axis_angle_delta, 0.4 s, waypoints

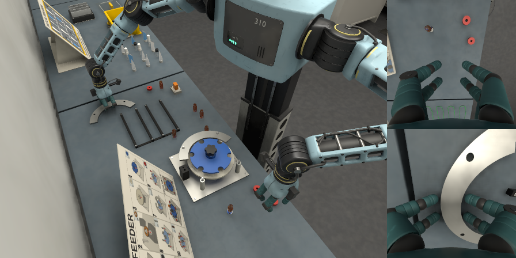R 381 -562 850, 0 0 -100, 20 98 0, 40, tips 19 -28 112, 19 28 113, -19 29 113, -19 -29 113. L 339 306 1032, 0 0 -100, -94 34 0, 36, tips 18 26 131, 19 -26 131, -19 -26 131, -19 26 131. Base. Camera 742 397 1753, -45 -47 -76, -70 71 -2

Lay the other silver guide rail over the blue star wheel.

right position: 0.0 0.1 -0.5; rotation: -0.71 -0.69 0.18 0.1; gripper: 3.9; thumb: 0.0 -0.1 0.0; index: 0.0 0.0 0.0; middle: 0.0 0.0 0.0; ring: 0.0 0.0 -0.1
left position: 0.0 0.0 0.0; gripper: 3.6; index: 0.0 0.0 0.0; middle: 0.0 0.0 0.0; ring: 0.0 0.0 0.0
base: 0.0 0.0 0.0
